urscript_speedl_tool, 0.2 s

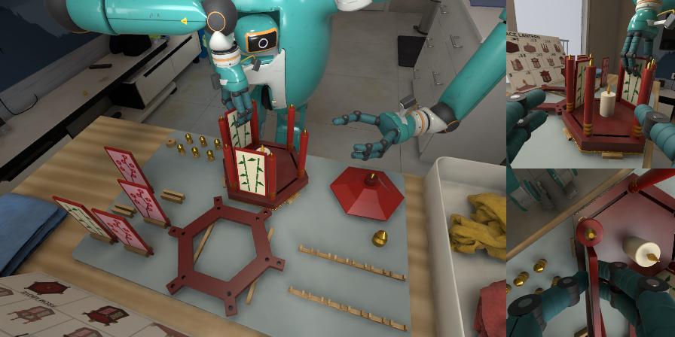R -64 401 535, 6 100 -6, 63 -8 -77, 0, tips 0 -8 145, 12 8 146, -12 8 146. L 194 405 456, -98 0 -19, -19 0 98, 89, tips 0 54 145, 12 -53 146, -12 -53 147. Base. Camera 1340, -5 74 67, 100 7 0

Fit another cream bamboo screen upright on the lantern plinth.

speedl(in_tool([-0.001, 0.000, 0.017, 0.00, 0.00, 0.00]), a=5) # right
rq_move(255) # right
set_thumb([0.000, 0.000, 0.000]) # right
set_index([0.000, 0.000, 0.000]) # right
set_middle([0.000, 0.000, 0.000]) # right
speedl(in_tool([0.000, 0.000, 0.000, 0.00, 0.00, 0.00]), a=5) # left
rq_move(74) # left
set_thumb([0.000, 0.000, 0.000]) # left
set_index([0.000, 0.000, 0.000]) # left
set_middle([0.000, 0.000, 0.000]) # left
set_base([0.000, 0.000, 0.00])
